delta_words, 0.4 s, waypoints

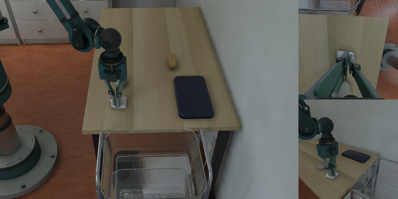R -140 912 973, 0 100 0, -100 0 -5, 4. Camera 940, 0 68 73, 100 -1 0

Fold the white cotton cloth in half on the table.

R right 4 up 12 tipaway 0 open 2
